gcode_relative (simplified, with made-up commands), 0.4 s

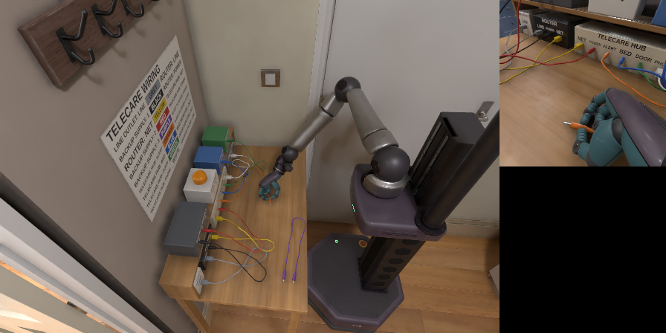R 472 -66 799, -13 50 -86, 97 25 1, 0, tips 18 35 106, 19 55 108, 7 44 66, -10 40 59, -21 40 53. Base. Camera 394 685 1845, 14 -67 -73, -99 -13 -6

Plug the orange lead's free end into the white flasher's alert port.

G91 G1 X8.0 Y3.7 Z27.7 A-0.7 B0.0 C-6.0 S0.0
M100 (thumb) 0.8 2.5 -1.6
M100 (index) 0.2 -2.5 -0.9
M100 (middle) 0.0 1.0 -2.3
M100 (ring) 0.2 1.5 -2.3
M100 (little) -0.6 1.7 -2.3
